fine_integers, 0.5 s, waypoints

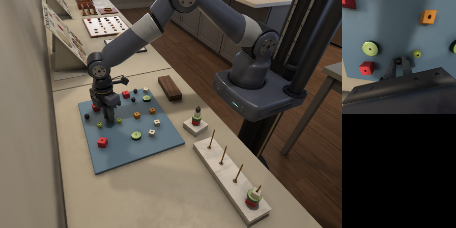R 646 -89 25, 0 0 -100, -48 88 0, 18. Base. Camera 714 554 590, -35 -66 -66, -90 43 5
64597,-8886,2504,7703,-30457,-12,1839,0,0,0

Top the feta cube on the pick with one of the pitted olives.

64551,-8917,3492,7701,-30459,-21,1539,3,4,0
